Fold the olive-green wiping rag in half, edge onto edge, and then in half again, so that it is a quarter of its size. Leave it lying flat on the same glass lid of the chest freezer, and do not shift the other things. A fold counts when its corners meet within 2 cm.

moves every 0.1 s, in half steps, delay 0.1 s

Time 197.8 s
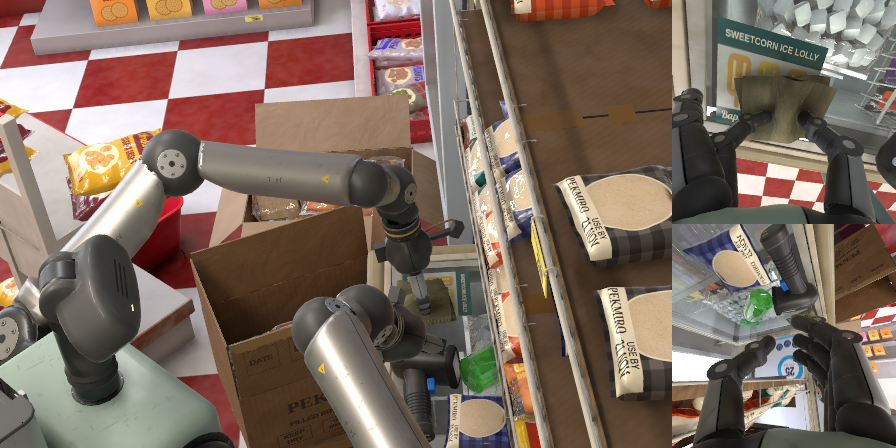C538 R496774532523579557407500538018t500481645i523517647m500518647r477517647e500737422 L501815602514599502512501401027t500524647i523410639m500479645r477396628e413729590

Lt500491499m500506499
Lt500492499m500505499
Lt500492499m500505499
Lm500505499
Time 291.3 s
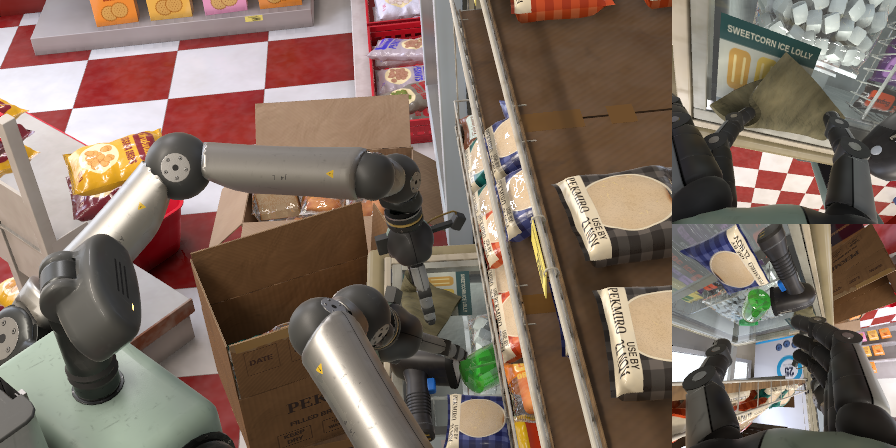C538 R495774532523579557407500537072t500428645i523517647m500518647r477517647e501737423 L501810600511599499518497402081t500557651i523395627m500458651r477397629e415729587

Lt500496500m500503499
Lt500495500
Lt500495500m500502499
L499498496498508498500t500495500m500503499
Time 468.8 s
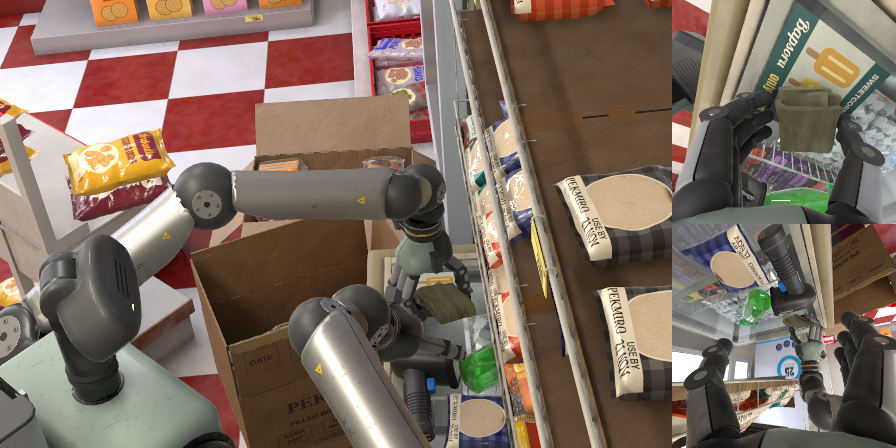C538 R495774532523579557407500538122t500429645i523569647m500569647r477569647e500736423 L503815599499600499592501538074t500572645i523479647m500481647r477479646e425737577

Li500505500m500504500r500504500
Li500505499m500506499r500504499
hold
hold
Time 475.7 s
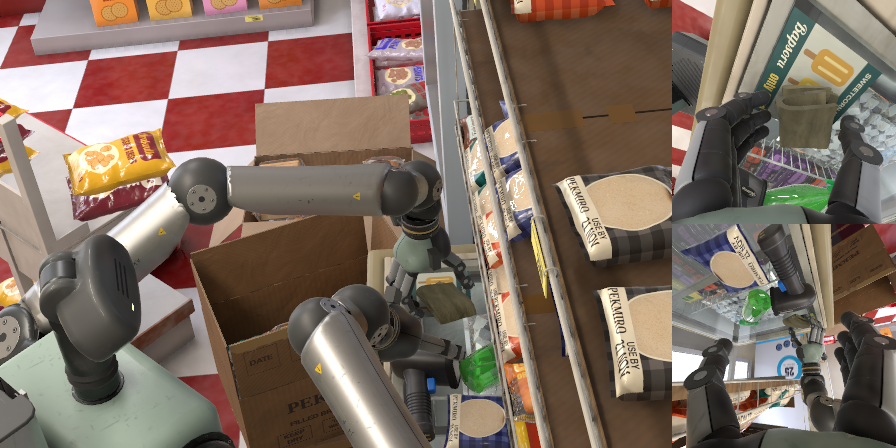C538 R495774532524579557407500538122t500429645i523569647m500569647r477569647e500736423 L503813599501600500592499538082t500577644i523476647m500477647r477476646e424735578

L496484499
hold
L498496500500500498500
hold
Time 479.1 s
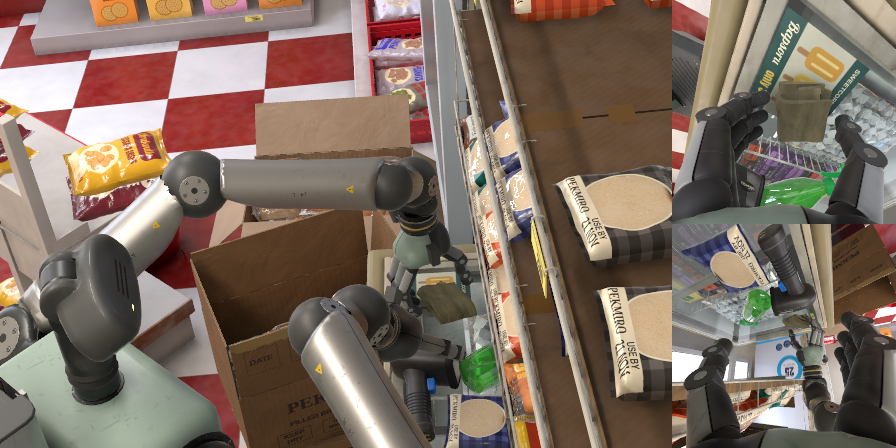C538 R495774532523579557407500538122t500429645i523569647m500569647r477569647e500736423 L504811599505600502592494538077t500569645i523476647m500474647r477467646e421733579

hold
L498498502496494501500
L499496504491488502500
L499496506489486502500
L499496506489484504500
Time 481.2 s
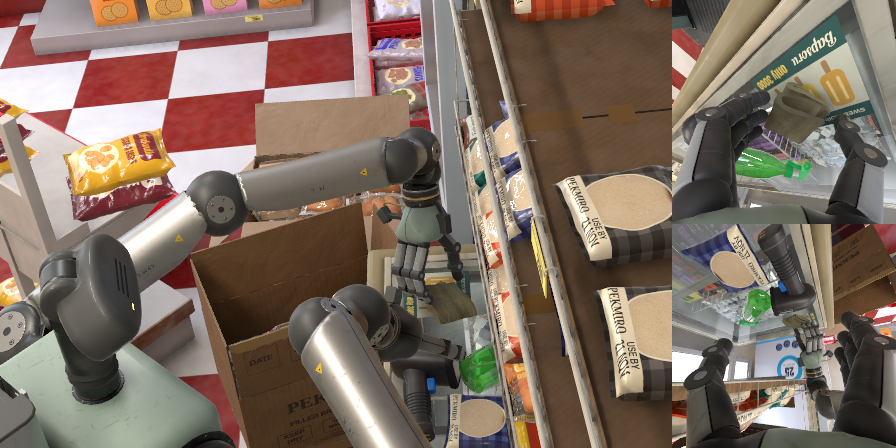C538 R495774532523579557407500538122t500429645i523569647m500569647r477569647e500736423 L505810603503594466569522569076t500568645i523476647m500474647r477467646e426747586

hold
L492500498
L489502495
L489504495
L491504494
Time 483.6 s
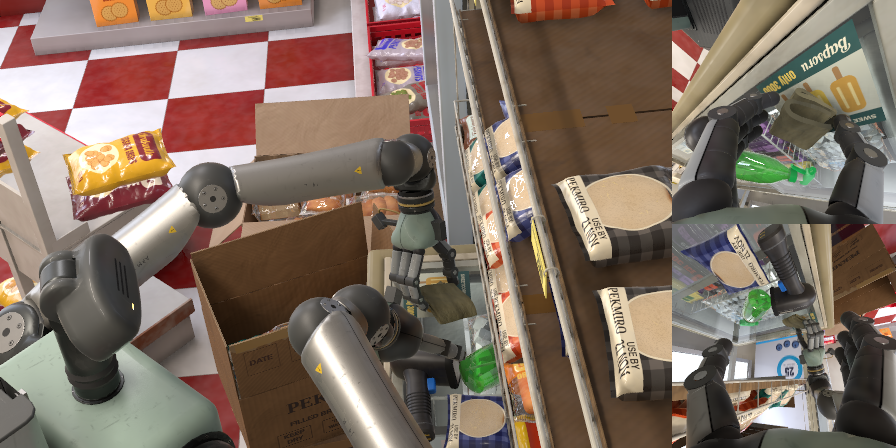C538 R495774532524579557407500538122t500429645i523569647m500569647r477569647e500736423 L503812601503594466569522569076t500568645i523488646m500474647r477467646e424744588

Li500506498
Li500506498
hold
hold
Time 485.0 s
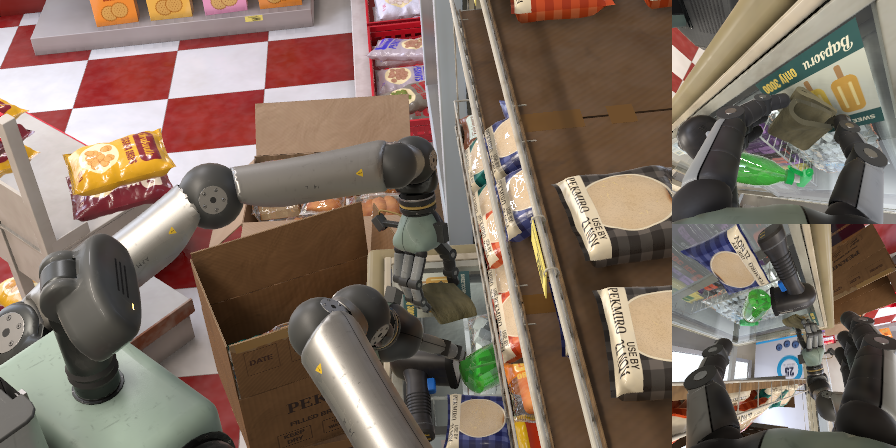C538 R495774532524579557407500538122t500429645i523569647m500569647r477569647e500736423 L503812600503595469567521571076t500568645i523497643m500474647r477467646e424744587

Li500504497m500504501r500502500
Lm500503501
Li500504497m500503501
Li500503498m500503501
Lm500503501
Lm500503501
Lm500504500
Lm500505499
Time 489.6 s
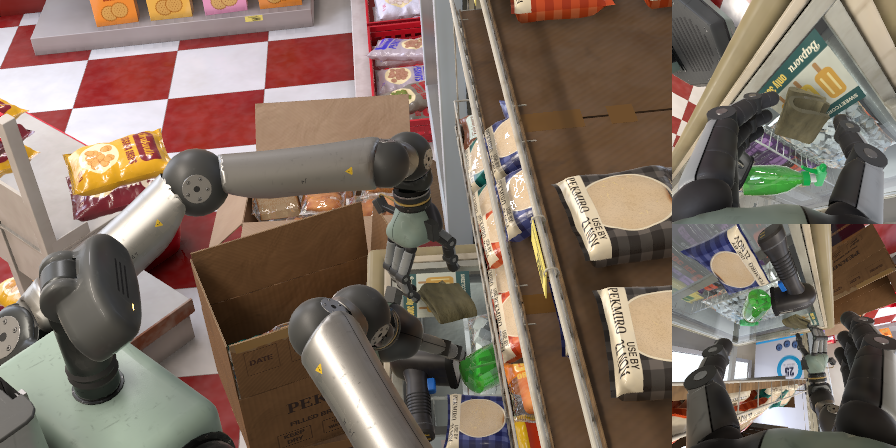C538 R495774532523579557407500538122t500429645i523569647m500569647r477569647e500736423 L501806603503599489582504557072t500568645i523486646m500479647r477469646e421733582

L484496497509520498500
L484498497509520498500
L484496497508520500500
L485498495508520500500
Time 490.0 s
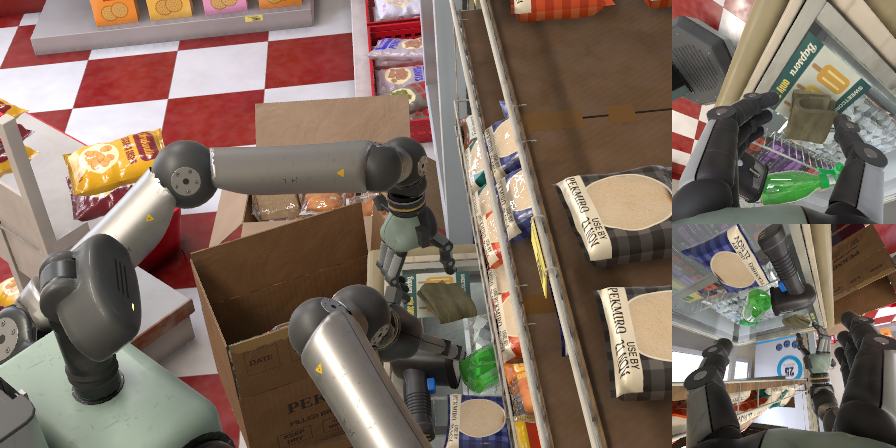C538 R495774532523579557407500538122t500429645i523569647m500569647r477569647e500736423 L498806602502600495590500544072t500568645i523486646m500479647r477469646e418729582

L485498495508518500500
L488498497504512499500
hold
hold
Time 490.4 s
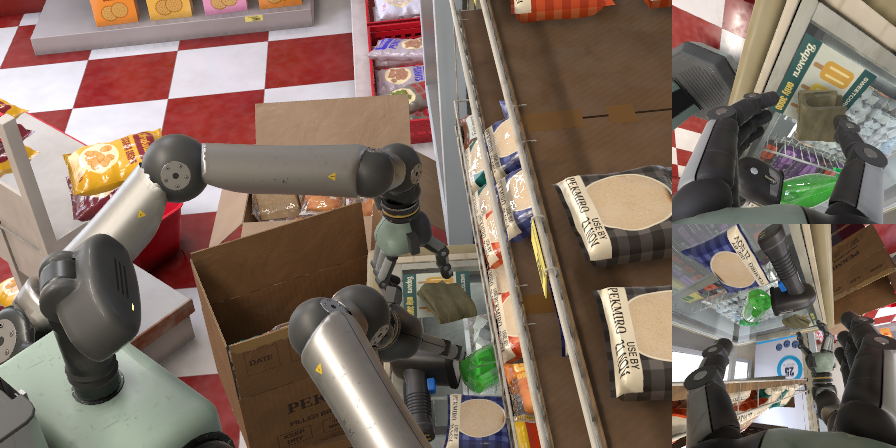C538 R495774532523579557407500538122t500429645i523569647m500569647r477569647e500736423 L496806601501600500594499533072t500568645i523486646m500479647r477469646e415725580

hold
L498498500t500492501i500495500r500505500
Lt500491501
Lt500491501i500495500
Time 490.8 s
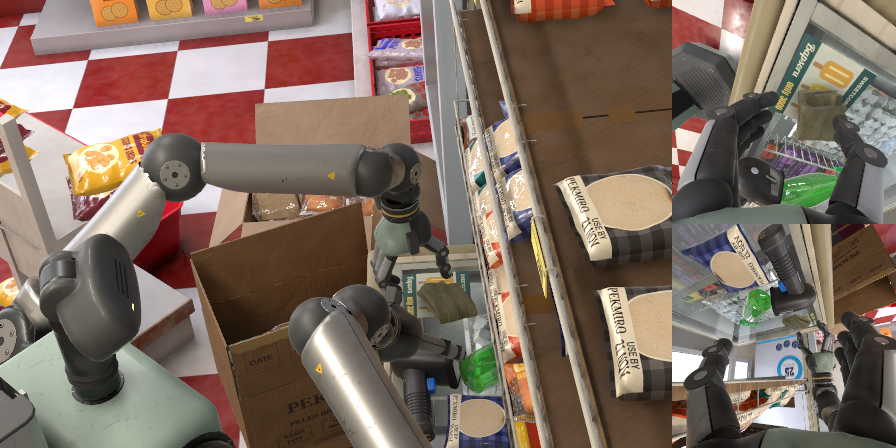C538 R495774532523579557407500538122t500429645i523569647m500569647r477569647e500736423 L496806601502600500595498532069t500566645i523484646m500479647r477471646e415725581

Lt500492501i500496500r500505500
Lt500492500r500505500
Lt500493500r500505500
Lt500493500
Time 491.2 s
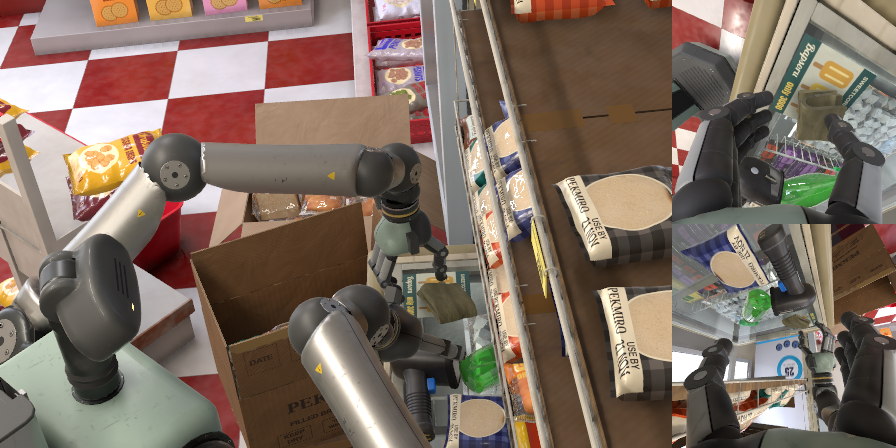C538 R495774532523579557407500538122t500429645i523569647m500569647r477569647e500736423 L496806601502600500595498532060t500556646i523479646m500479647r477477646e415725581

Lt500494499
Lt500494499
hold
hold
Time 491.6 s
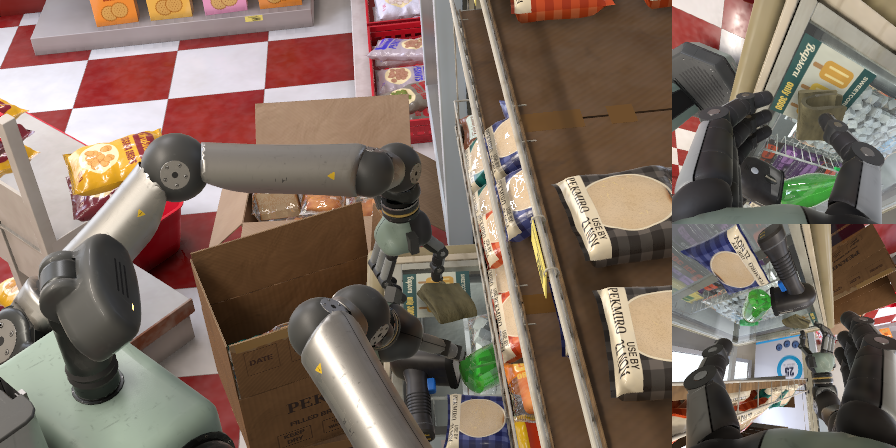C538 R495774532524579557407500538122t500429645i523569647m500569647r477569647e500736423 L496806601502600500595498532053t500549645i523479646m500479647r477479646e415725581

hold
L497500497
L495504495
L495504495e505512505
L495504495e507514506
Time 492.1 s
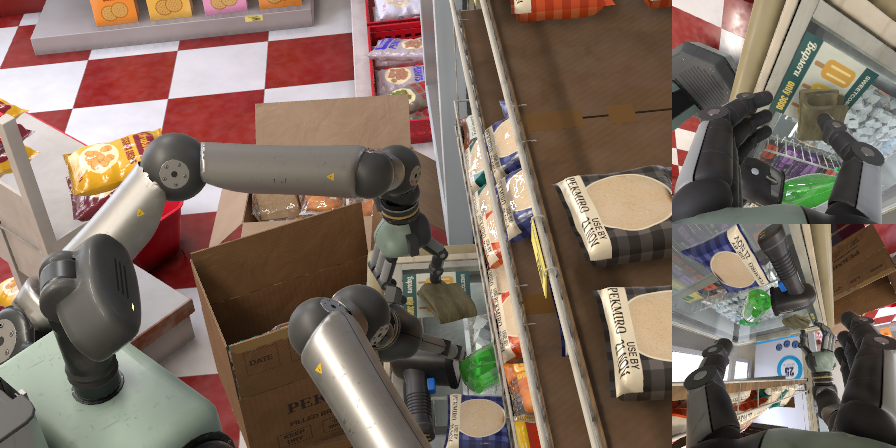C538 R495774532524579557407500538122t500429645i523569647m500569647r477569647e500736423 L496807600502600500595498532051t500548645i523479646m500479647r477479646e415725581

L495506497e505508503
L495506497e503504503
L494506499
L494506499
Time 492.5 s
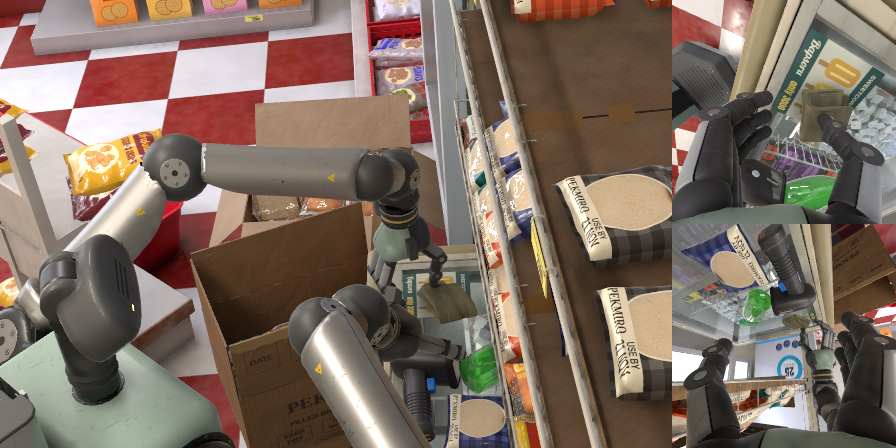C538 R495774532524579557407500538122t500429645i523569647m500569647r477569647e500737423 L495808600502600500595498532051t500548645i523479646m500479647r477479646e415726582

L492504498
L490502498
L488498497
L488498497
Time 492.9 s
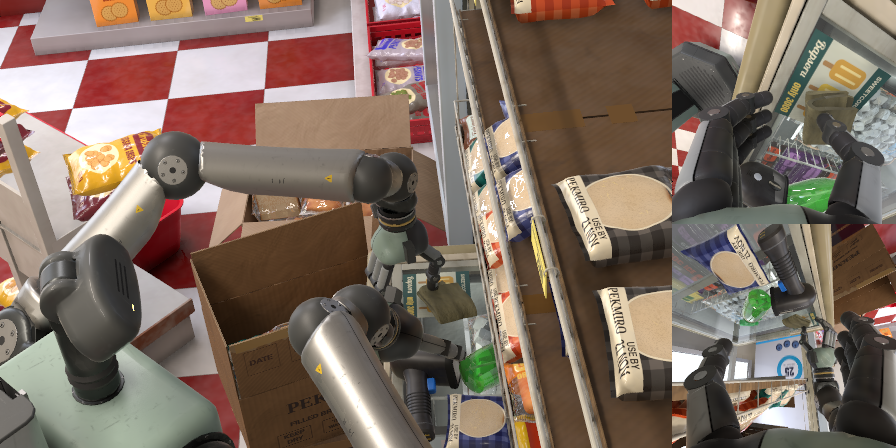C538 R495774532523579557407500538122t500429645i523569647m500569647r477569647e500737423 L494809599502600500595498532051t500548645i523479646m500479647r477479646e414726583

L488500497
L490502498
hold
L496498499
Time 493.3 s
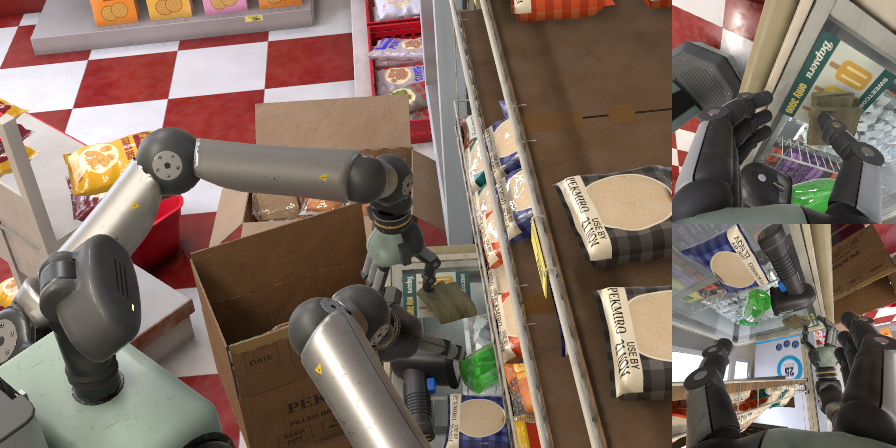C538 R495774532523579557407500538122t500429645i523569647m500569647r477569647e500737423 L492810599502600500595498532051t500548645i523479646m500479647r477479646e413725585

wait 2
L496500501
L496502501
L496502501
L494502499
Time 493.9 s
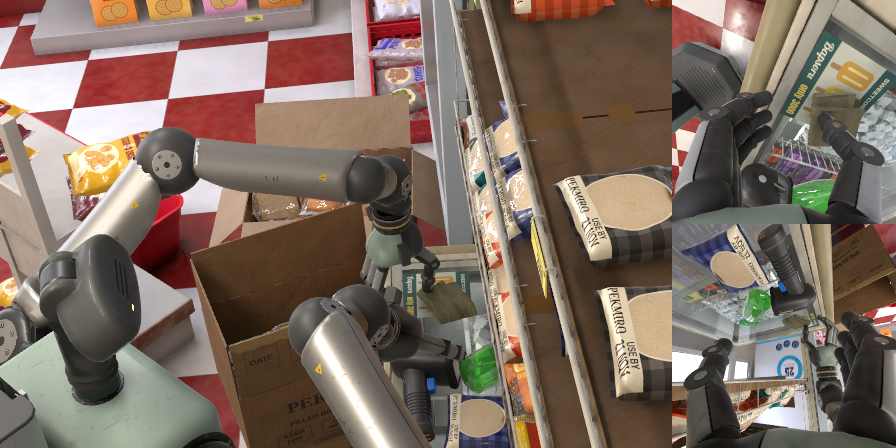C538 R495774532523579557407500538122t500429645i523569647m500569647r477569647e500737423 L492810599502600500595498532051t500548645i523479646m500479647r477479646e413725585

L492500498
L492500498
L492498498
L492498498
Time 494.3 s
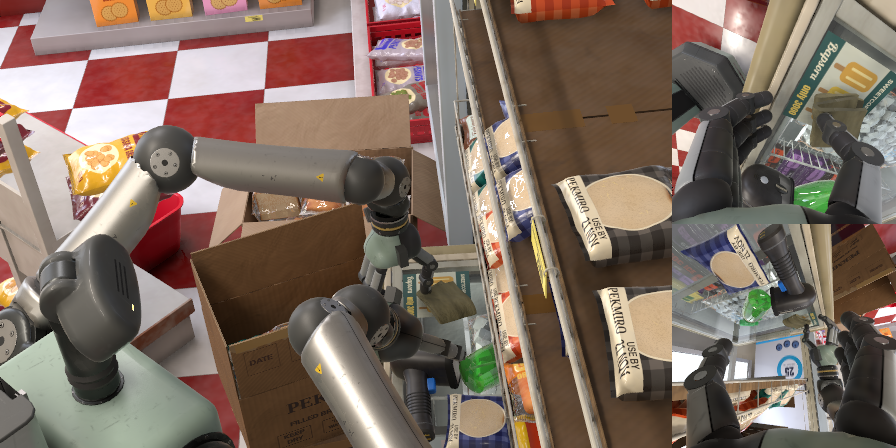C538 R495774532524579557407500538122t500429645i523569647m500569647r477569647e500737423 L491810599502600500595498532051t500548645i523479646m500479647r477479646e412725586

L494498501
hold
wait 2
L496502499500500502500
L496504499499500504500
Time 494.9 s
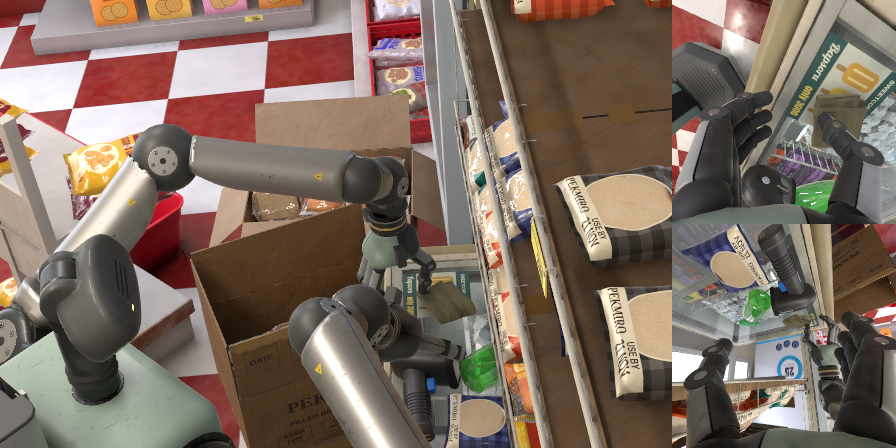C538 R495774532524579557407500538122t500429645i523569647m500569647r477569647e500737423 L491810599502600500595498532051t500548645i523479646m500479647r477479646e411724586

L496504499499500504500
L496504499499500504500
hold
L498500500
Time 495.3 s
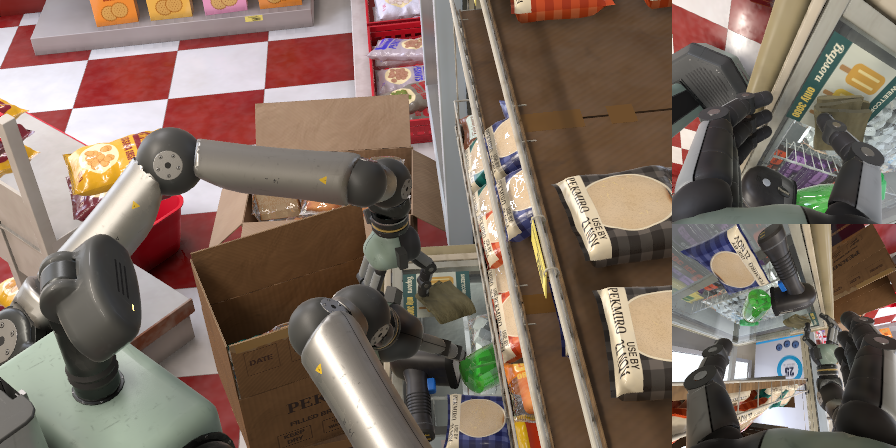C538 R495774532524579557407500538122t500429645i523569647m500569647r477569647e500737423 L490811599499600499595501532051t500548645i523479646m500479647r477479646e413726585

hold
hold
L498500502
L498502502500500502500
L498502500
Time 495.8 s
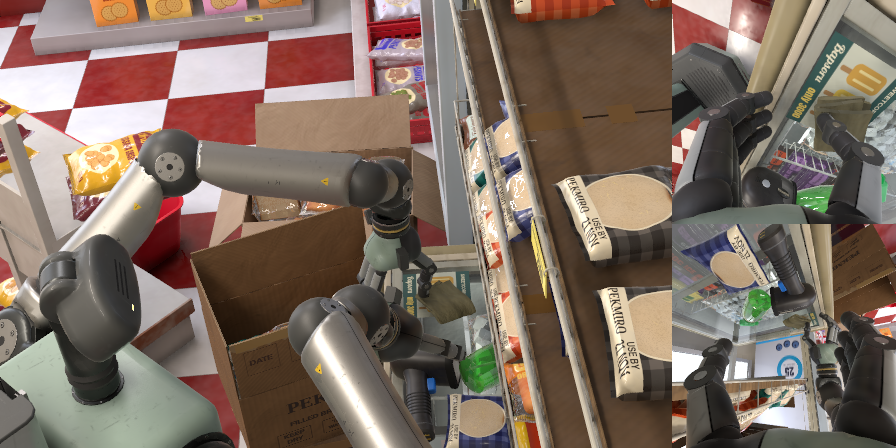C538 R495774532524579557407500538122t500429645i523569647m500569647r477569647e500737423 L490812599498600499595502532051t500548645i523479646m500479647r477479646e413726585

L498502500500500502500
hold
hold
hold
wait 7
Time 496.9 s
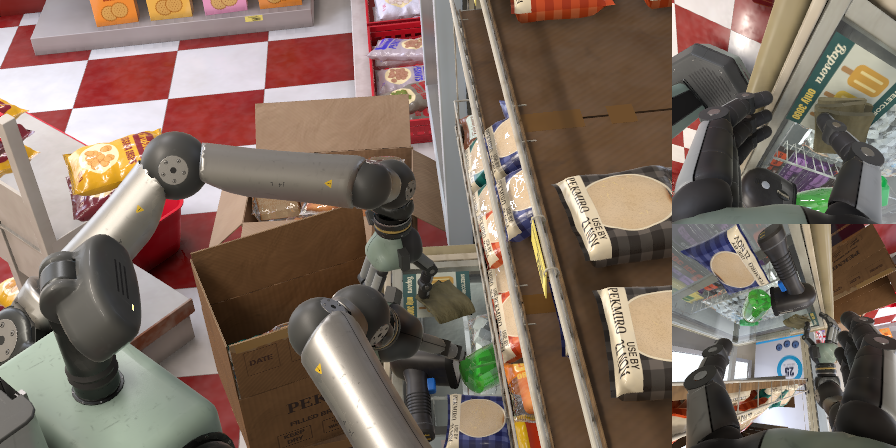C538 R495774532524579557407500538122t500429645i523569647m500569647r477569647e500737423 L491812599497600499595503532051t500547645i523479646m500479647r477479646e415727584

hold
L496494499
L496490499
L498488500500500498500
L498488500
L498488500500500498500
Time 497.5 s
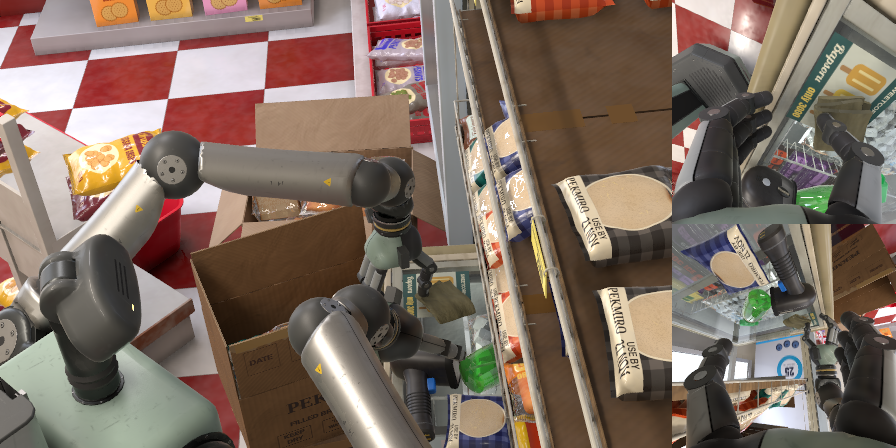C538 R495774532523579557407500538122t500429645i523569647m500569647r477569647e500737423 L491811599498600499595503532051t500547645i523479646m500479647r477479646e414726584

L498488500500500498500
L498488500500500498500
L498486502500500498500
L498486502500500498500
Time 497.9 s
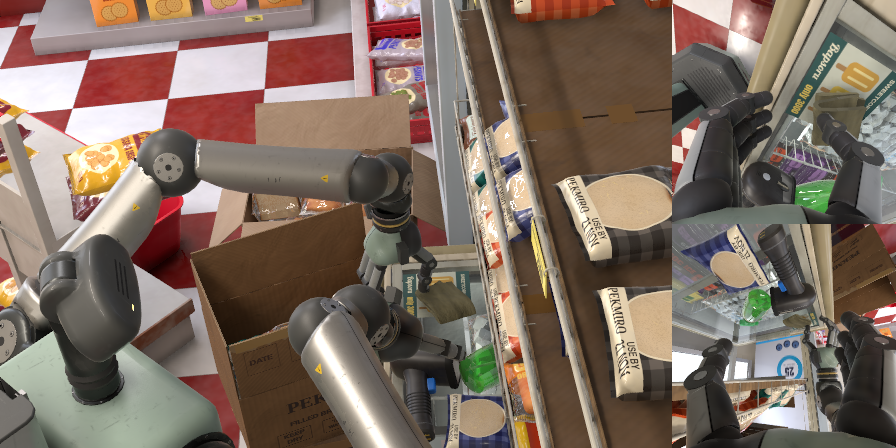C538 R495774532523579557407500538122t500429645i523569647m500569647r477569647e500737423 L491809599499600499595501532051t500547645i523479646m500479647r477479646e413725583

L498488500500500498500
hold
hold
L498498502
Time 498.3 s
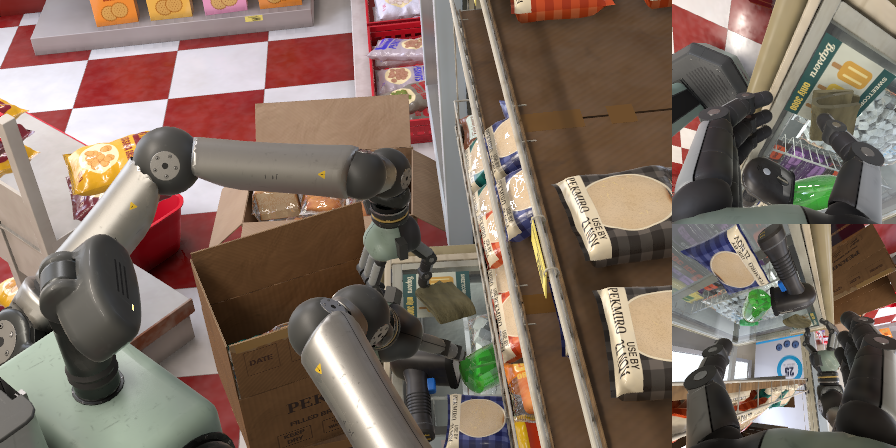C538 R495774532524579557407500538122t500429645i523569647m500569647r477569647e500737423 L491806599500600499595500532051t500547645i523479646m500479647r477479646e412724583

hold
Lt500507500i500503500m500495500r500495500
Lr500494501
Lr500494501
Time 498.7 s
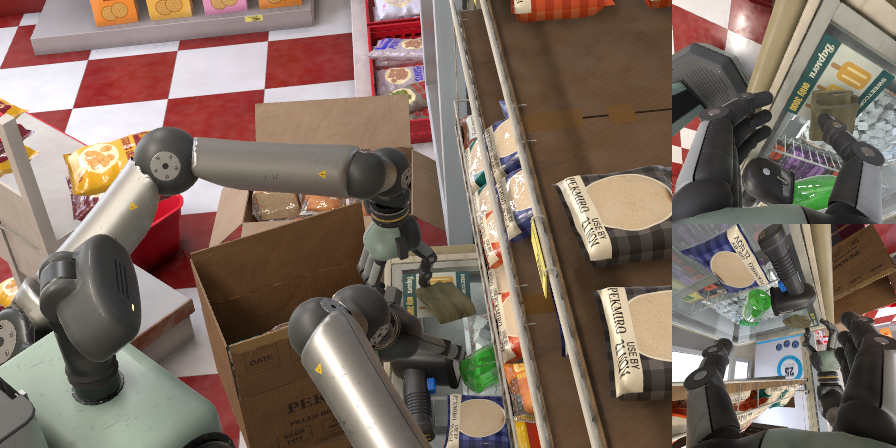C538 R495774532523579557407500538122t500429645i523569647m500569647r477569647e500737423 L491806599500600499595500532055t500550645i523480646m500477647r477477646e413724583

Lt500505500r500494500
Lt500505500r500495500
Lr500495500
Lt500504500r500494500
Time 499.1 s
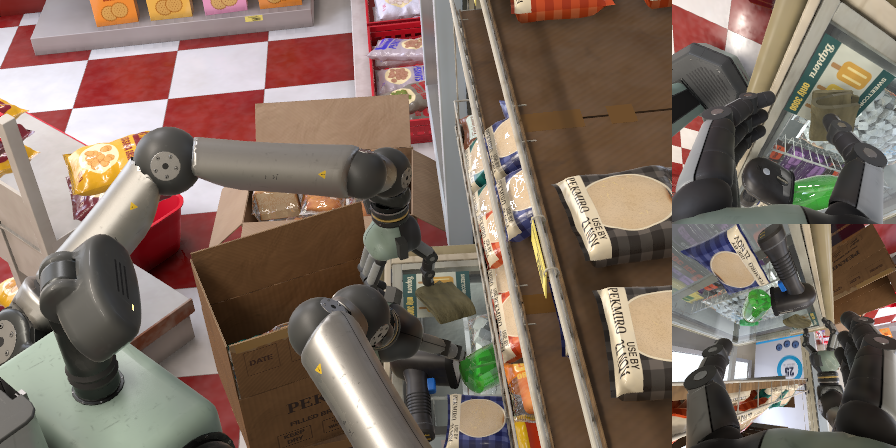C538 R495774532523579557407500538122t500429645i523569647m500569647r477569647e500737423 L491806599500600499595500532064t500556645i523482646m500474647r477471647e413724583

Lt500504500r500494500
Lr500494500
Lt500504500r500494500
hold
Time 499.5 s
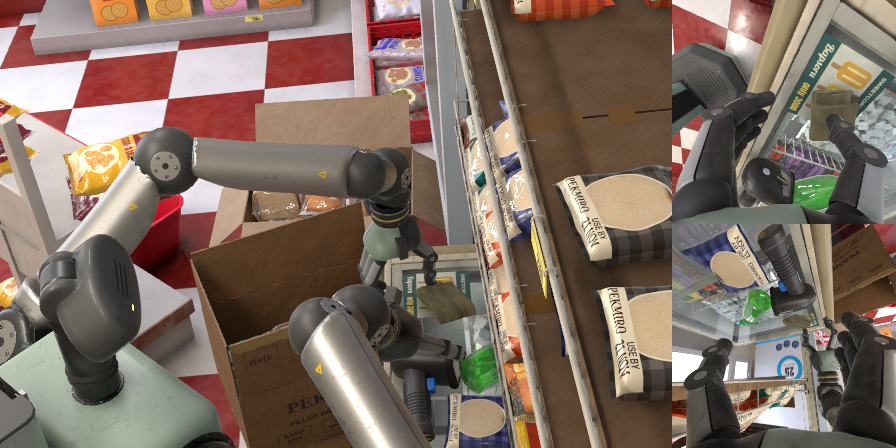C538 R495774532524579557407500538122t500429645i523569647m500569647r477569647e500737423 L491806599500600499595500532068t500559645i523482646m500474647r477464647e413724583

Lt500503500
Lt500503500
L500498500t500503500
L516500503498494500500t500503500
L533500507496486499500t500503500
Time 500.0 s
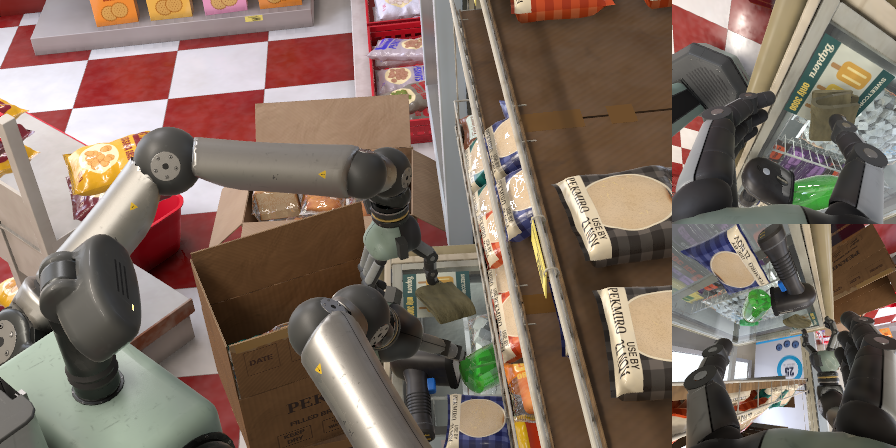C538 R495774532524579557407500538122t500429645i523569647m500569647r477569647e500737423 L491806599500600499595500532071t500563645i523482646m500474647r477461647e413724583

L535502508494484499500t500503500
L527504506492482498500t500504500
L521506505492482500500
L520506502490482500500
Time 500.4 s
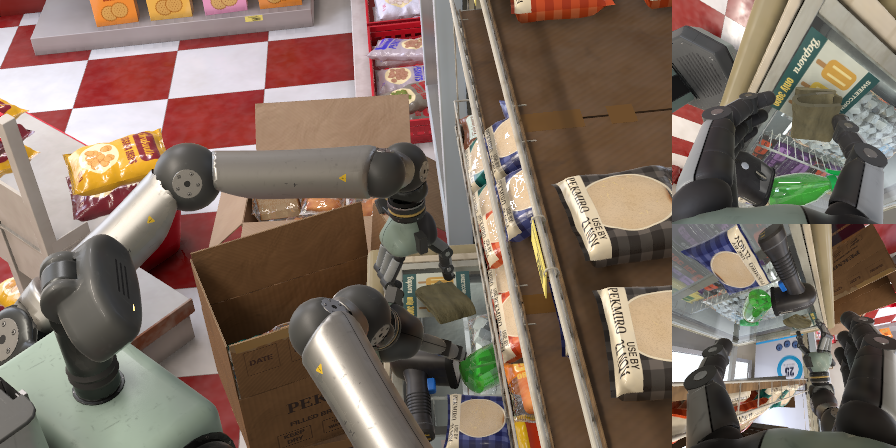C538 R495774532523579557407500538122t500429645i523569647m500569647r477569647e500737423 L498807600500600496591501541075t500566645i523482646m500474647r477461647e419731581

L518506500490482500500
L516506503490480500500
L511506505487480501500
L507506504487482501500
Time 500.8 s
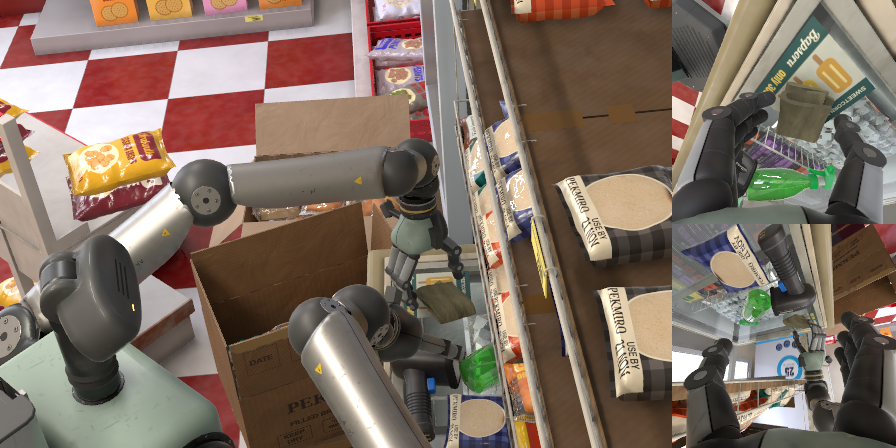C538 R495774532524579557407500538122t500429645i523569647m500569647r477569647e500737423 L503809601501599487583506555077t500569645i523482646m500474647r477461647e424738580

L503504505488482499500
L499504504488482499500e498512518
L497504503487482501500
L496504501489482502500
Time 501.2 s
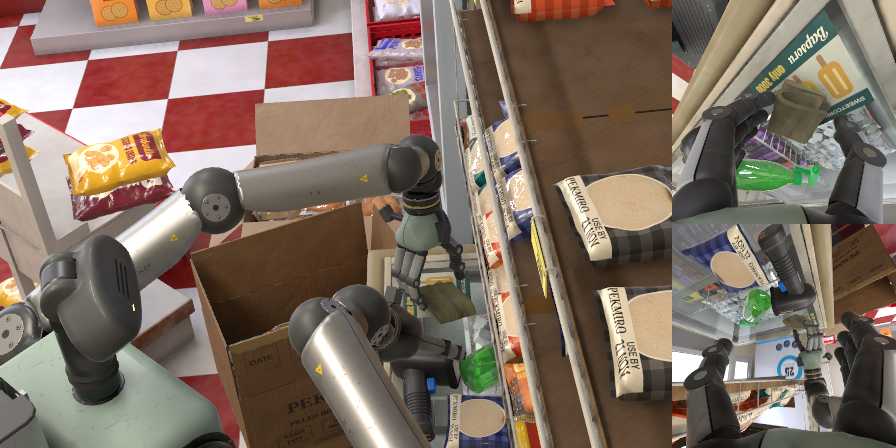C538 R495774532523579557407500538122t500429645i523569647m500569647r477569647e500736423 L505810601503598479576512564077t500569645i523482646m500474647r477461647e426742583

L489512494496482499500
L485516486503486497500
L486508489
hold
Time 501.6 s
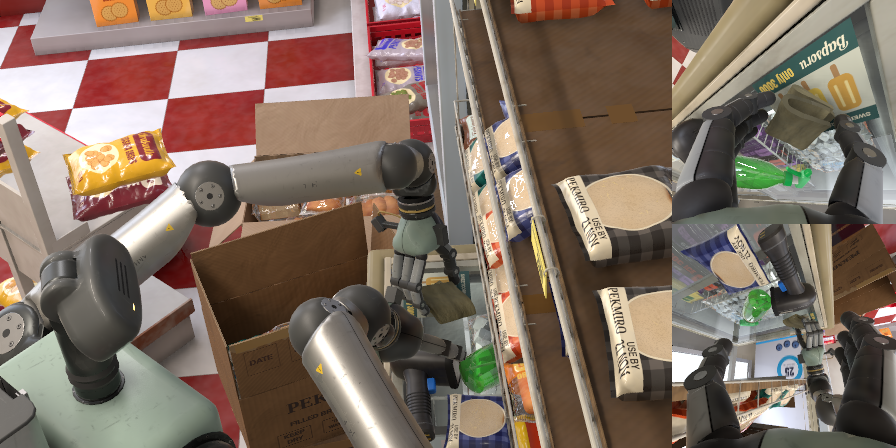C538 R495774532523579557407500538122t500429645i523569647m500569647r477569647e500737423 L504812601505597475567515573077t500569645i523482646m500474647r477461647e423742588

L498500500500500500500
L498500500
hold
hold
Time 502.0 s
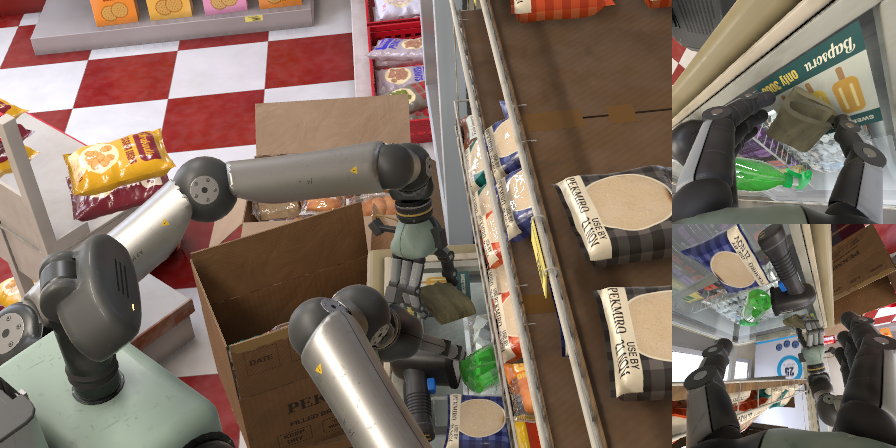C538 R495774532523579557407500538122t500429645i523569647m500569647r477569647e500737423 L503813600507597476566514574077t500569645i523482646m500474647r477461647e422742588

Li500503501m500503501
hold
Li500503501m500503501
Li500505500m500504501
Li500505499m500505500
Li500506499m500505500
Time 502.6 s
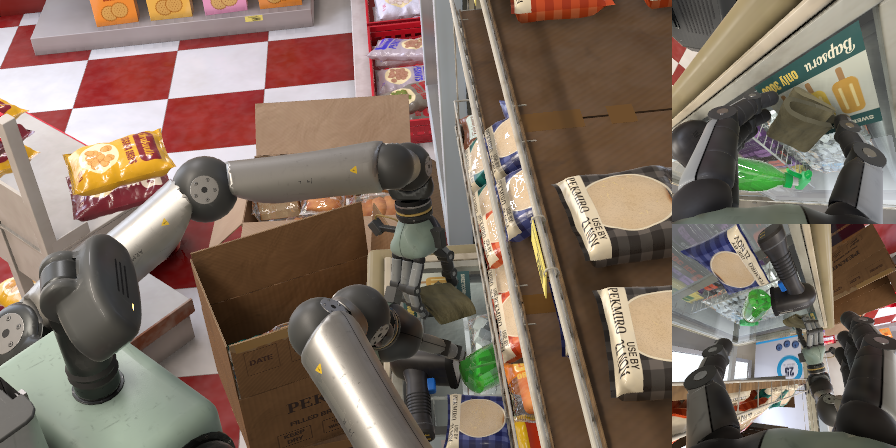C538 R495774532523579557407500538122t500429645i523569647m500569647r477569647e500736423 L503813600507597476566514574074t500569645i523486647m500478648r477461647e422742588

Li500506499m500506499
Li500506499m500506499
Li500504499m500506499
Lm500506499
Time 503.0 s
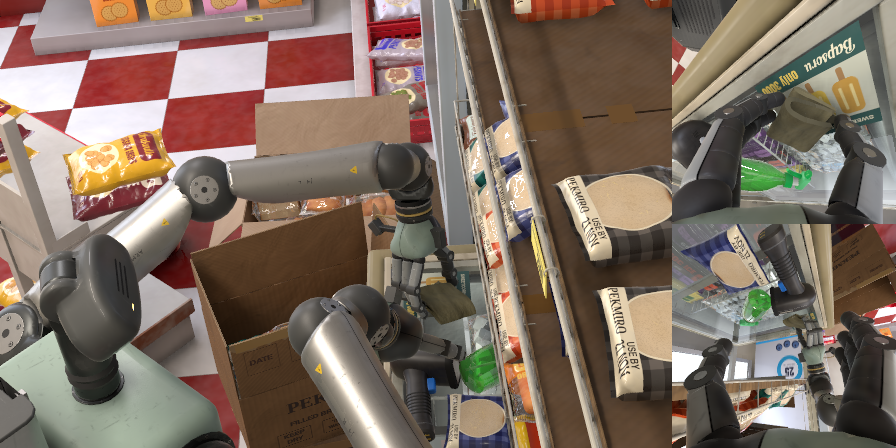C538 R495774532524579557407500538122t500429645i523569647m500569647r477569647e500736423 L503813600507597476566514574067t500569645i523492646m500484647r477461647e422742588

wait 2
Lm500501500
hold
Li500504498m500503500
hold
Li500504498
